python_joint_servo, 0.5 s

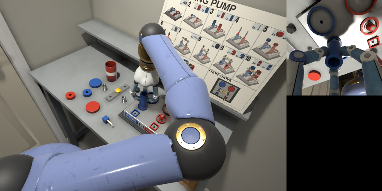R joints -122 -70 -84 105 -69 90 -157, 501 -26 113, 1 1 -100, -91 -42 -1, 25, tips 0 -20 146, 17 10 146, -18 11 145. Torso joints 530. Base. Camera 105 -231 589, 61 32 -73, 54 -84 8
arm.servo_j([-2.132, -1.218, -1.467, 1.833, -1.203, 1.563, -2.733])
arm.gripper.move(0.025)
arm.move_thumb(0.000, -0.020, 0.146)
arm.move_index(0.017, 0.010, 0.146)
arm.move_middle(-0.018, 0.011, 0.145)
torso.move(0.530)
base.move(0.000, 0.000, 0.000)

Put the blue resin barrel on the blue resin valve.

arm.servo_j([-2.133, -1.221, -1.472, 1.836, -1.208, 1.558, -2.732])
arm.gripper.move(0.010)
arm.move_thumb(0.000, 0.004, 0.133)
arm.move_index(-0.011, -0.008, 0.126)
arm.move_middle(0.011, -0.005, 0.125)
